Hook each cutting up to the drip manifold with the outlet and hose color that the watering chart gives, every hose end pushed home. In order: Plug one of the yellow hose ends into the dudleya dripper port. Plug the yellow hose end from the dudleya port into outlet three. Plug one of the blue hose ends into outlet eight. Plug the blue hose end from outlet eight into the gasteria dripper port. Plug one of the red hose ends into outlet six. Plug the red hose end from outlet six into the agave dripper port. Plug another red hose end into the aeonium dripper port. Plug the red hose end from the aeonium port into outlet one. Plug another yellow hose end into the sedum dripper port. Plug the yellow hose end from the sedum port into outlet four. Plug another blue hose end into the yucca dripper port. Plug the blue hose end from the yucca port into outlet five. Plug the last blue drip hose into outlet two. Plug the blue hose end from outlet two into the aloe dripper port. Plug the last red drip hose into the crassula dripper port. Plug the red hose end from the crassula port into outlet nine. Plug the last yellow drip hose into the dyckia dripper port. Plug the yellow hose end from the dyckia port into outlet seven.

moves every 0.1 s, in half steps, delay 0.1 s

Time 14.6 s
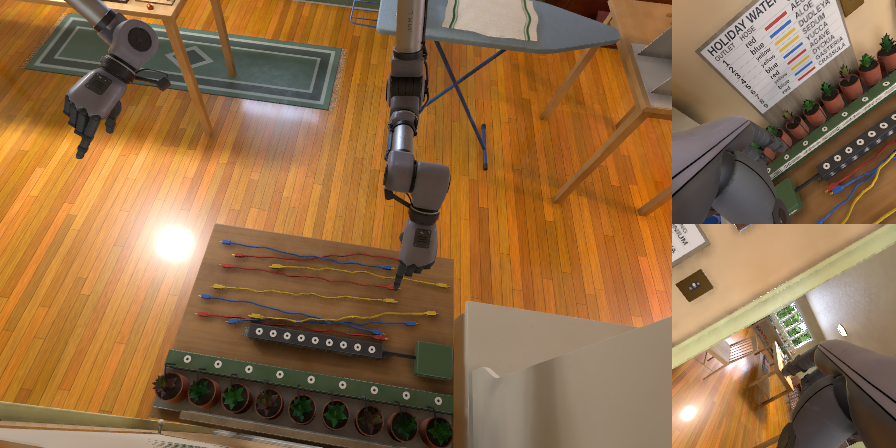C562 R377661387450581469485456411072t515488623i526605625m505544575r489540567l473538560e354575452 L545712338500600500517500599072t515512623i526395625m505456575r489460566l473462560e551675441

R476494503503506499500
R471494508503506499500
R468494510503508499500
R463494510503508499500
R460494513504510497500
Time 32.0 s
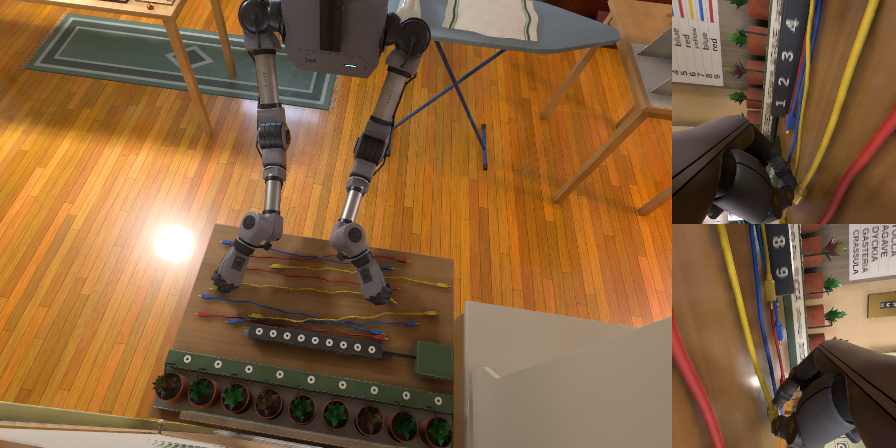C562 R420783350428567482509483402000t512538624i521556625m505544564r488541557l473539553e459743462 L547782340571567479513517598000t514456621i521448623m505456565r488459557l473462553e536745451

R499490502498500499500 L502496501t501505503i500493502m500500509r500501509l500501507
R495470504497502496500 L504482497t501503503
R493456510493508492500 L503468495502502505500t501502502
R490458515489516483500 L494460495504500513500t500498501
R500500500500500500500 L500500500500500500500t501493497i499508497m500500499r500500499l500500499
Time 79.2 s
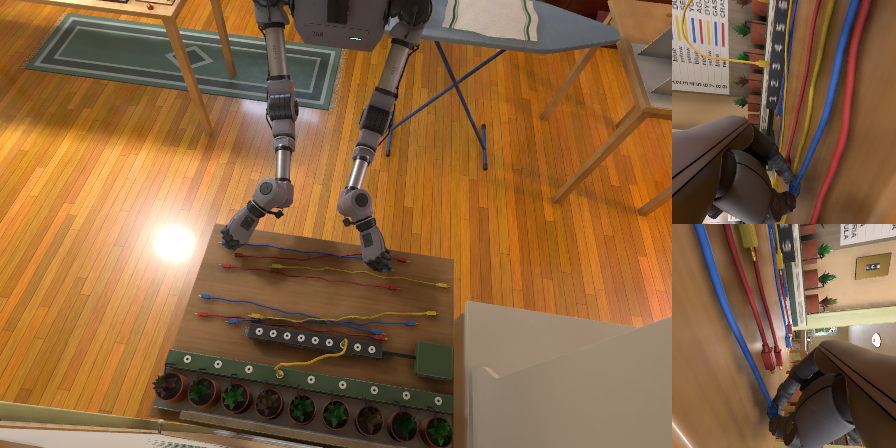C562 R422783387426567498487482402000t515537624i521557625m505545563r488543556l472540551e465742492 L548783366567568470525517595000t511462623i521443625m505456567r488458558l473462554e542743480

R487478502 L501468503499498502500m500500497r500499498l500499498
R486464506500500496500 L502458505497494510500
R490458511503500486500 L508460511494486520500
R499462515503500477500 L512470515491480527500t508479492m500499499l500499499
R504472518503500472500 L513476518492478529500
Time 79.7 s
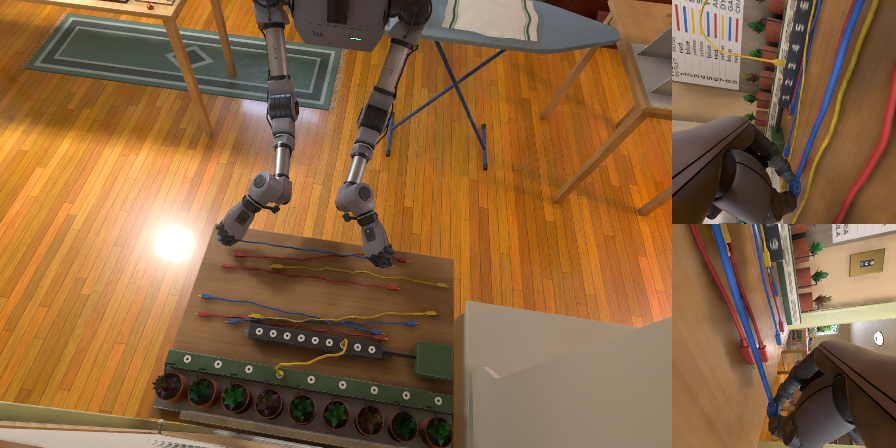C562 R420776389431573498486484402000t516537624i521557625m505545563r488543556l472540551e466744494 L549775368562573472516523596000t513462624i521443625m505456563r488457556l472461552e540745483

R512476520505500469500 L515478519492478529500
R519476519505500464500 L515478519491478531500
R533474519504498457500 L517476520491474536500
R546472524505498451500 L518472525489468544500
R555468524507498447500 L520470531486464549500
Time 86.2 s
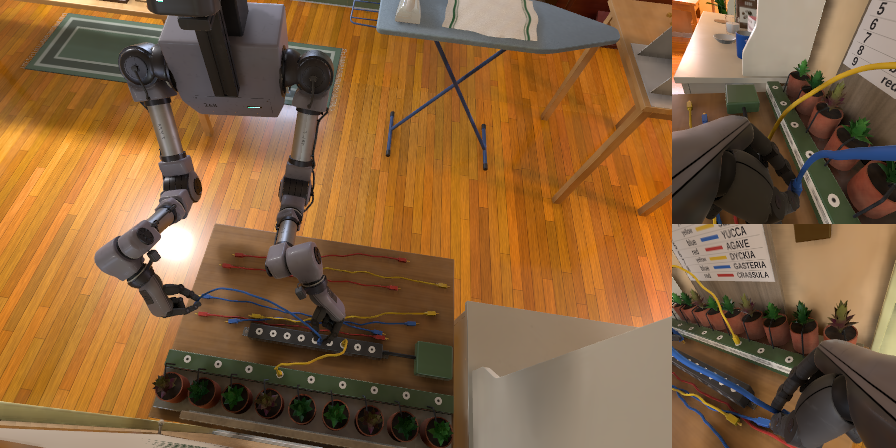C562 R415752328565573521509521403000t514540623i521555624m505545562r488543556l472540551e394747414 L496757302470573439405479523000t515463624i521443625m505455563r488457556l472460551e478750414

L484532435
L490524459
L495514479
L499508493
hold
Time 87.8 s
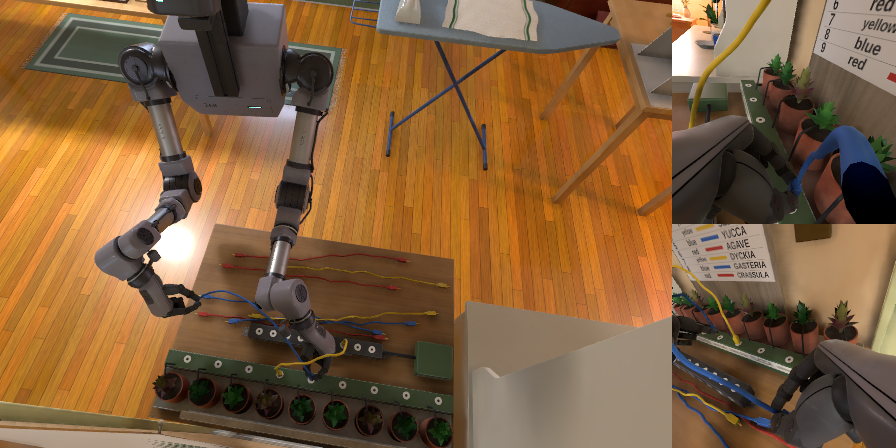C562 R415752328565572521509521403000t514540623i521555624m505545562r488543556l472540551e394747414 L492767285477573436403490523000t514463624i521443625m505455563r488457556l472460551e476740402

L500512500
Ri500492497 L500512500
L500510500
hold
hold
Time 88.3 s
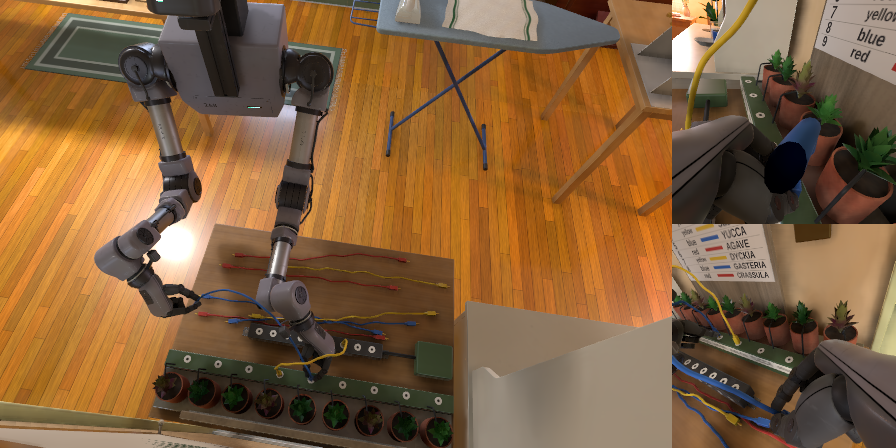C562 R415752328565572521509521403000t514539624i521554625m505545562r488543556l472540551e394747414 L492769285477573435403489523000t514463624i521443625m505455563r488457556l472460551e477741403

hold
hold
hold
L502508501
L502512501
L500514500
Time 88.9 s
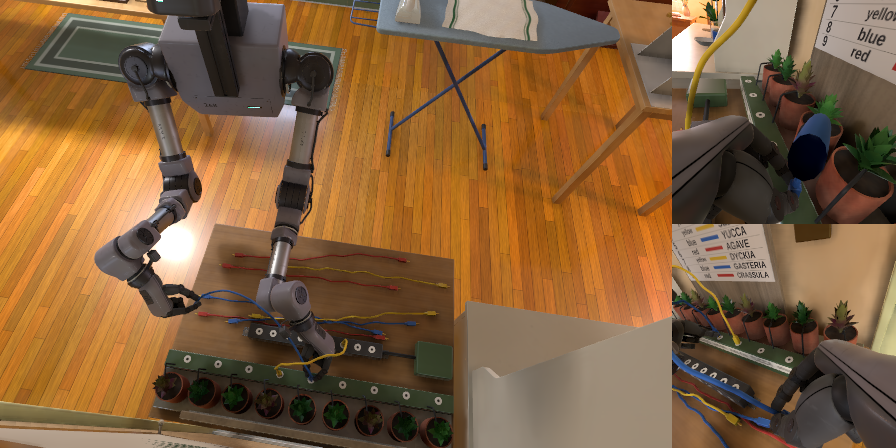C562 R415752328565572521509521403000t514539624i521554625m505545562r488543556l472540551e394747414 L492769285477573435403489523000t514463624i521443625m505455563r488457556l472460551e477741403

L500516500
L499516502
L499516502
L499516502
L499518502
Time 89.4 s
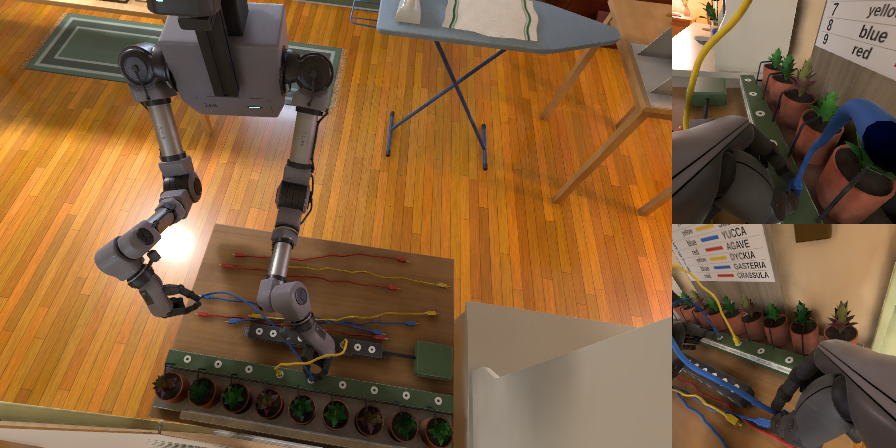C562 R415752328566572521509521403000t514539624i521554625m505545562r488543556l472540551e394747414 L492770284477572435403490523000t515463624i521443625m505455563r488457556l472460551e477741403

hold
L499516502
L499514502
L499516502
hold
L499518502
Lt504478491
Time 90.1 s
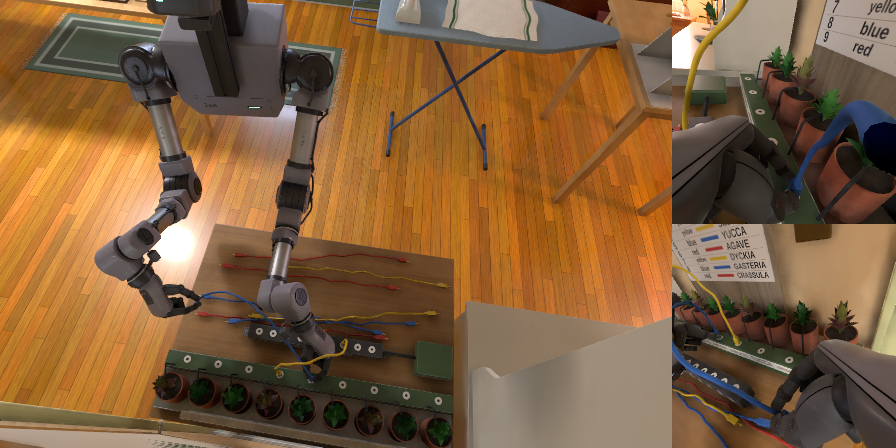C562 R415752328566572521509521403000t514539624i521554625m505545562r488543556l472540551e394747414 L492771284477572435403490523000t515463624i521444625m505455563r488457556l472460551e477741403

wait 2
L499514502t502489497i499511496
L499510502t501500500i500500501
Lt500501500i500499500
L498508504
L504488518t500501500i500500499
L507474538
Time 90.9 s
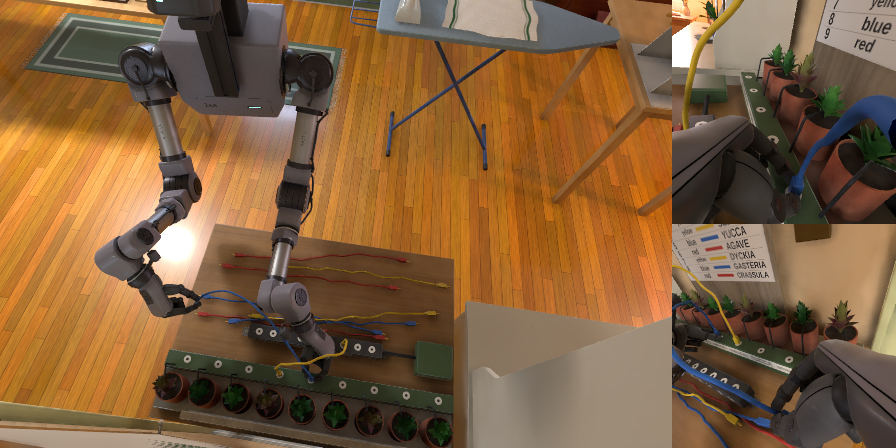C562 R415751328566572521509521403000t514539624i521554625m505545562r488543556l472540551e394747414 L492772286477573436403490523002t516465624i522441626m505455563r488457556l472460551e477742404

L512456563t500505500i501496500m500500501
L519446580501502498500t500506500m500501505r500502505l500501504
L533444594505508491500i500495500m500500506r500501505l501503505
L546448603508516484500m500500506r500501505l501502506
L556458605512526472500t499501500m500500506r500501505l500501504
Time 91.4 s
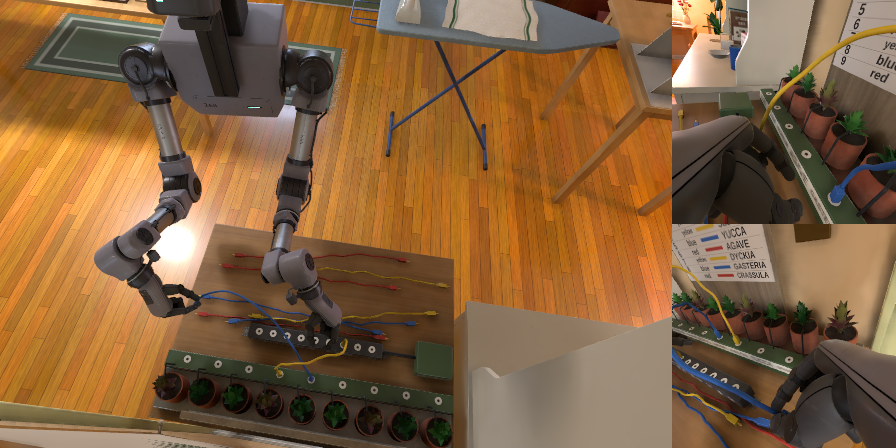C562 R415752328566572522509521403000t514539623i521554625m505545562r488543556l472540551e394747414 L497760305477575438404493527010t516471624i522436625m505456568r488459560l473462555e476750416

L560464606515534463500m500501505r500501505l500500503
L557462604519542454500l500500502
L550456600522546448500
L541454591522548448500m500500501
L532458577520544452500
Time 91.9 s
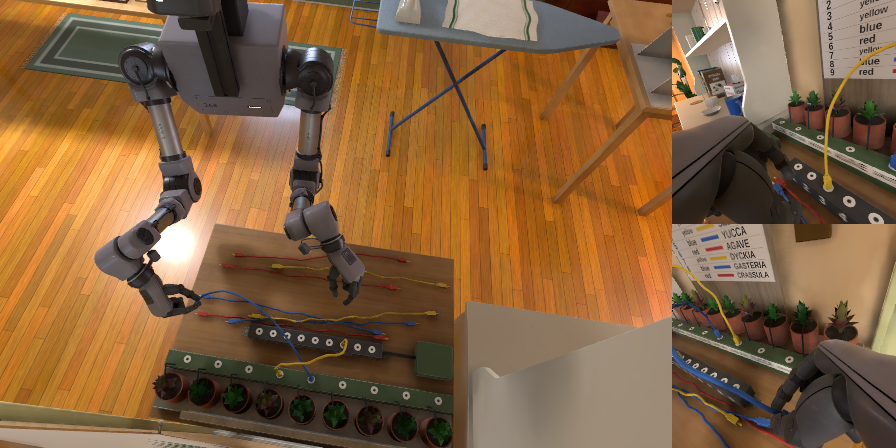C562 R415752328566572522509521403000t514539623i521554625m505545562r488543556l472540551e394747414 L512749333490590457422520559010t515472624i522436625m505457574r489460566l473462559e484759432

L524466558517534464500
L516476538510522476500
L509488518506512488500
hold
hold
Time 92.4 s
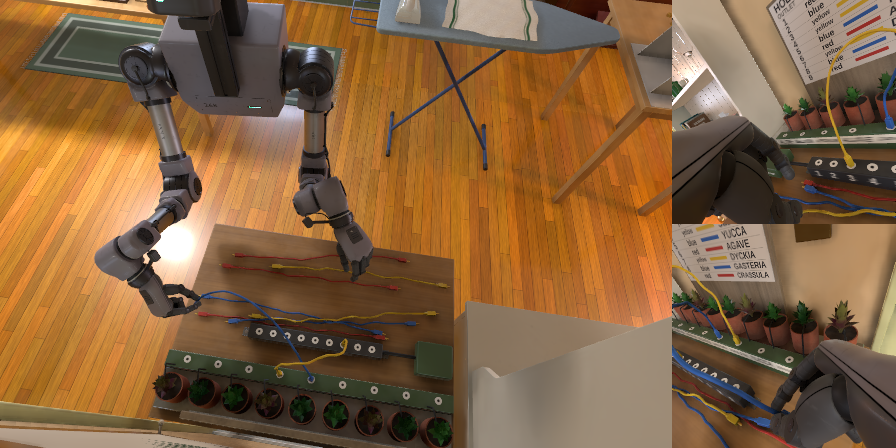C562 R415752328566572521509521403000t514539623i521554625m505545562r488543556l472540551e394747414 L517743345504594467444529577010t515472624i522436625m505457574r489460566l473462559e491761437

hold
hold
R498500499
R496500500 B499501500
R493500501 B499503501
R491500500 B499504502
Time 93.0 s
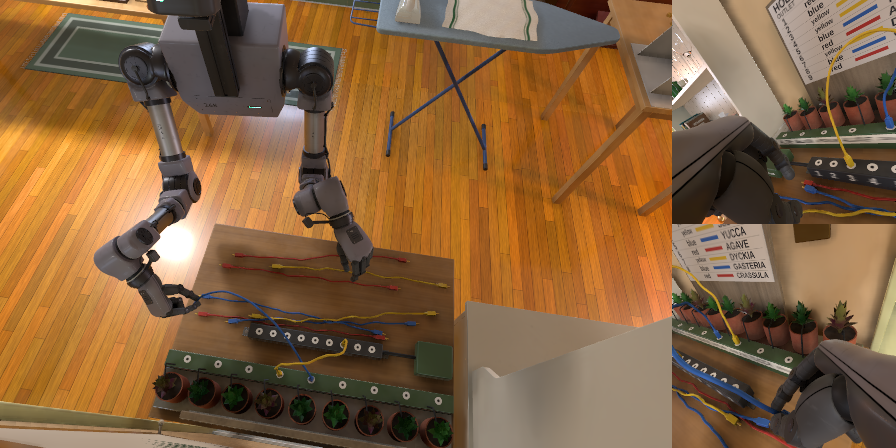C562 R414752328565573521509521403000t514539623i521554625m505545562r488543556l472540551e393747414 L517743345504594467443529577010t515472624i522436625m505457574r489460566l473462559e492761437

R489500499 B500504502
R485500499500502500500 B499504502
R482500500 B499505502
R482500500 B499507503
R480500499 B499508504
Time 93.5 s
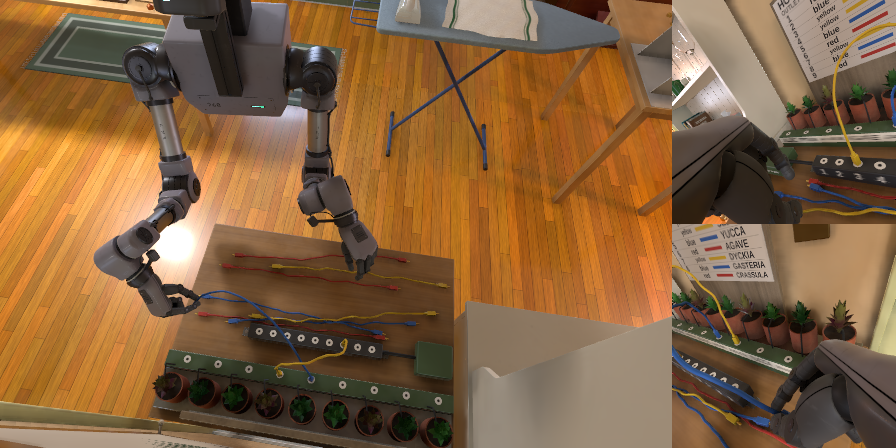C562 R414752329565572522509521403000t514539623i521554625m505545562r488543556l472540551e393747414 L521743346504594468443529577010t515472624i522436625m505457574r489460566l473462559e495761438

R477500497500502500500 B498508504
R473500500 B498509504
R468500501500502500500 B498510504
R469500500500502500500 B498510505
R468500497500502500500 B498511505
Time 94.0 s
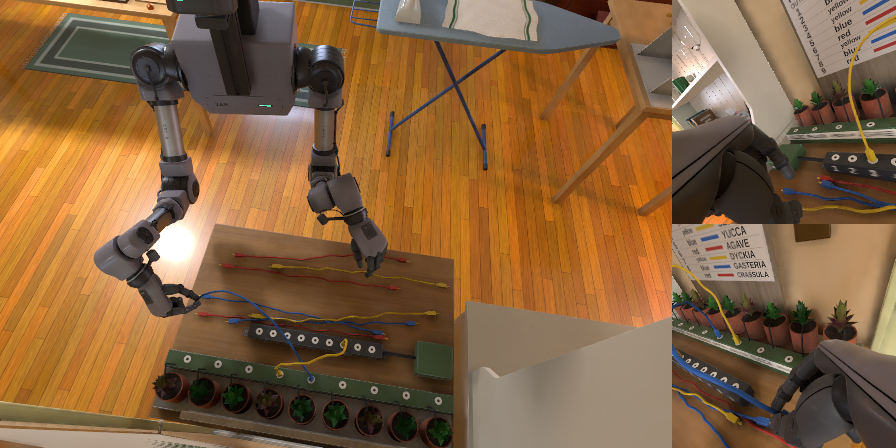C562 R414752328565572522509521403000t514539623i521554625m505545562r488543556l472540551e392748414 L528743348505594468442529576010t515472624i522436625m505457574r489460566l473462559e499761439

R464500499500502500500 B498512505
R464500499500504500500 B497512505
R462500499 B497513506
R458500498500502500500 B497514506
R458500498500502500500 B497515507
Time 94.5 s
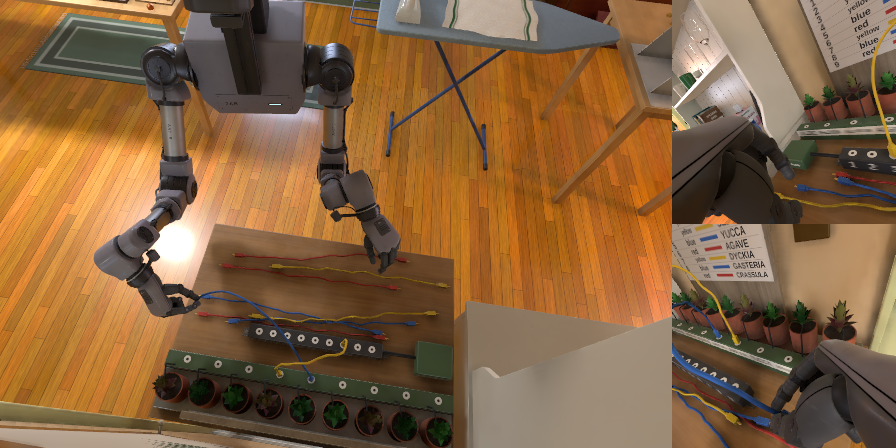C562 R414752328565573522509521403000t514539623i521554625m505545562r488543556l472540551e390748415 L537743351506594468440529574010t515472624i522436625m505457574r489460566l473462559e508761442

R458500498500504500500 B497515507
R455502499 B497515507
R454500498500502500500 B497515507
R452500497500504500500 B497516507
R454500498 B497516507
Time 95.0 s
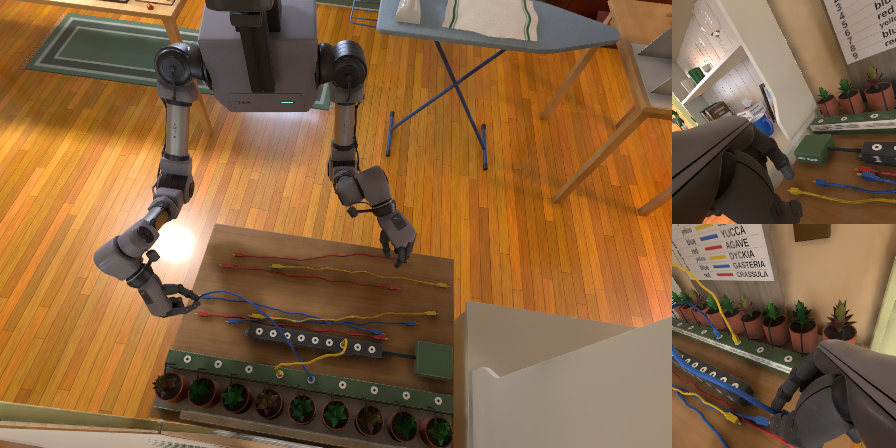C562 R414752328565573522509521403000t514539623i521554625m505545562r488543556l472540551e388747416 L548743355506594468438529573010t515472624i522436625m505457574r489460566l473462559e515761444

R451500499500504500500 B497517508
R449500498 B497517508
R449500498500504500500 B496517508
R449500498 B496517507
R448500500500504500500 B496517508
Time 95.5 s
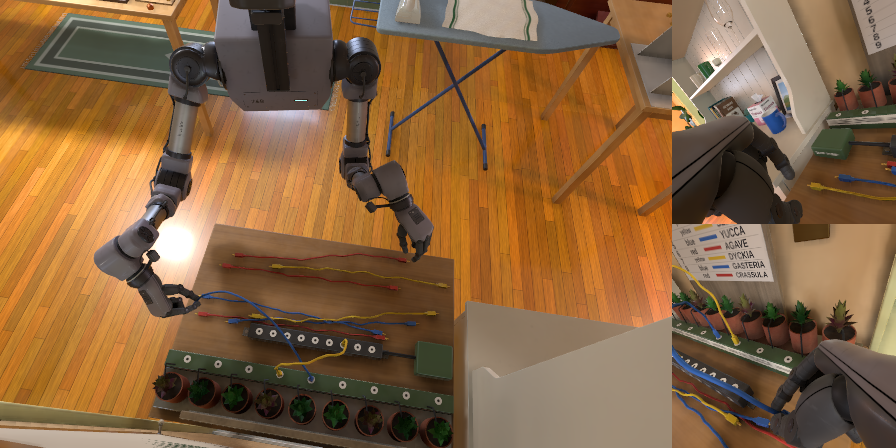C562 R414752329565573521508521403000t514539623i521554625m505545562r488543556l472540551e387744417 L561743360507594468436529571010t515472624i522436625m505457574r489460566l473462559e526761449

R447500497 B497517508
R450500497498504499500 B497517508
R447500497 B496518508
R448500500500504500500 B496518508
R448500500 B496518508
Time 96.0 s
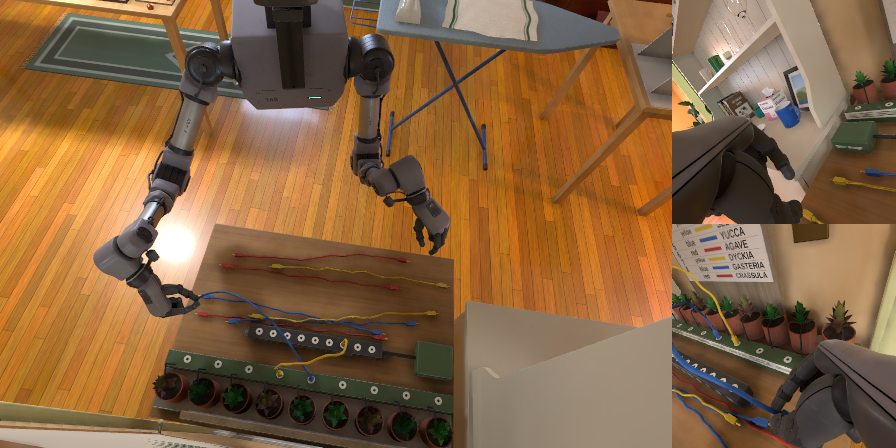C562 R414752328566572521509521403000t514539623i521554625m505545562r488543556l472540551e386741419 L573743365508594468434529569010t515472624i522436625m505457574r489460566l473462559e534761452

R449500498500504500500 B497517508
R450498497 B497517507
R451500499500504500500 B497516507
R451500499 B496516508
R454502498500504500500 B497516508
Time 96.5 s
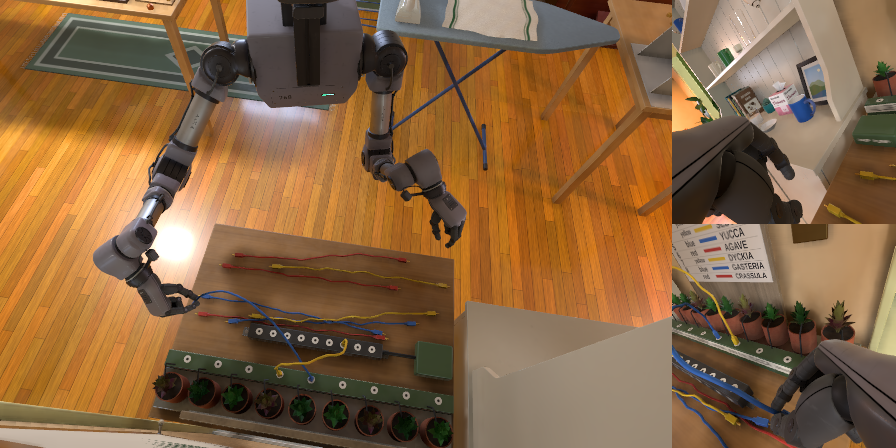C562 R414752329566572521508521403000t514539623i521554625m505545562r488543556l472540551e388736421 L585743370509594468432529567010t515472624i522436625m505457574r489460566l473462559e544761456

R454498498 B497516507
R454498497500502500500 B497516506
R455500499500502500500 B497515507
R457502500500504500500 B497514507
R460500499 B497513506
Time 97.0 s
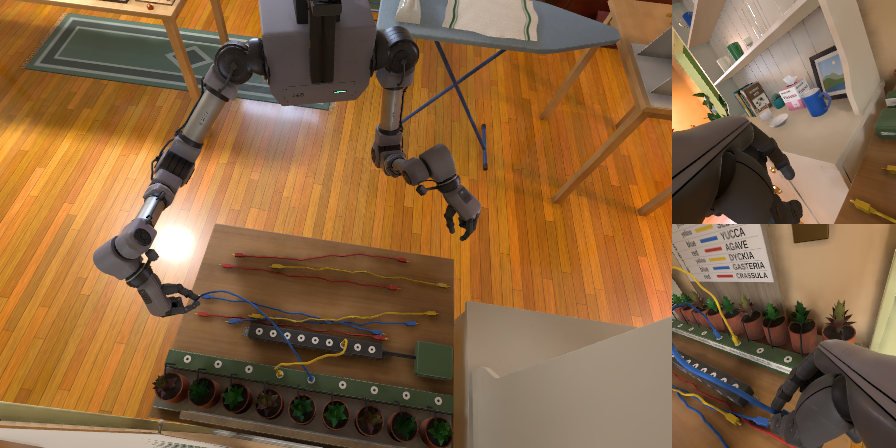C562 R414752329566572521508521403000t514539623i521554625m505545562r488543556l472540551e392731421 L597743376510594469430529565010t515472624i522436625m505457574r489460566l473462559e554761461

R461498498 B497514506
R462500499500502500500 B497513506
R467502499500504500500 B498512506
R466500500 B498511505
R465498498499502502500 B498511504
